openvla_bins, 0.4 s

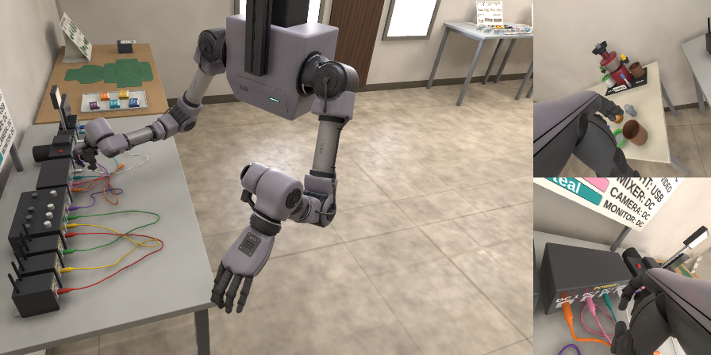R -671 -36 1376, -8 79 60, -83 -39 40, 7, tips 15 31 109, 22 61 110, 5 44 74, -11 41 66, -27 38 60. L -62 224 783, -6 82 57, 63 -41 66, 96, tips 15 12 123, 26 -106 124, 5 -106 125, -16 -106 122, -40 -102 103. Base. Camera 897, 6 -82 -57

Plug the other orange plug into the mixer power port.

131 118 134 151 104 82 17 128 128 128 128 128 128 128 128 128 128 128 128 128 128 128 128 128 128 128 128 128 255 128 128 128 128 128 128 128 128 128 128 128 128 128 128 128 128 128 128
